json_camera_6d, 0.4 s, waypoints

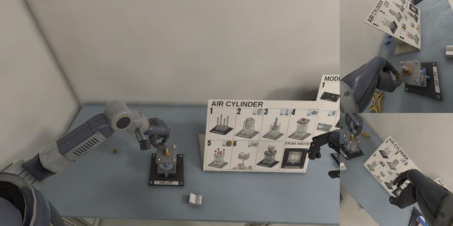R 378 124 408, 0 71 71, -26 -68 68, 34, tips 15 22 125, 23 71 125, 6 71 125, -10 41 66, -21 39 60. L -39 119 639, -1 70 71, -85 37 -38, 0, tips 15 -36 124, 16 -57 125, 7 -44 67, -10 -40 60, -21 -41 54. Base. Head 15 45. Camera 667, 0 -71 -71
{"right": {"position": [0.378, 0.124, 0.408], "rotation": [-0.966, 0.181, -0.182, -0.257, -0.683, 0.684], "gripper": 0.034, "thumb": [0.015, 0.022, 0.125], "index": [0.023, 0.071, 0.125], "middle": [0.006, 0.071, 0.125], "ring": [-0.010, 0.041, 0.066], "little": [-0.021, 0.039, 0.060]}, "left": {"position": [-0.039, 0.119, 0.639], "rotation": [0.530, 0.607, -0.592, -0.848, 0.369, -0.380], "gripper": 0.000, "thumb": [0.015, -0.036, 0.124], "index": [0.016, -0.057, 0.125], "middle": [0.007, -0.044, 0.067], "ring": [-0.010, -0.040, 0.060], "little": [-0.021, -0.041, 0.054]}, "base": [0.000, 0.000, 0.000], "head": [0.263, 0.787]}

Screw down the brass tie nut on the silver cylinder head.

{"right": {"position": [0.378, 0.123, 0.408], "rotation": [-0.966, 0.182, -0.182, -0.257, -0.682, 0.685], "gripper": 0.034, "thumb": [0.015, 0.022, 0.125], "index": [0.024, 0.071, 0.125], "middle": [0.006, 0.071, 0.125], "ring": [-0.010, 0.041, 0.065], "little": [-0.021, 0.039, 0.060]}, "left": {"position": [-0.039, 0.118, 0.640], "rotation": [-0.126, 0.703, -0.700, -0.992, -0.088, 0.091], "gripper": 0.000, "thumb": [0.016, -0.052, 0.118], "index": [0.019, -0.041, 0.118], "middle": [0.007, -0.044, 0.063], "ring": [-0.010, -0.041, 0.057], "little": [-0.021, -0.041, 0.052]}, "base": [0.000, 0.000, 0.000], "head": [0.263, 0.784]}
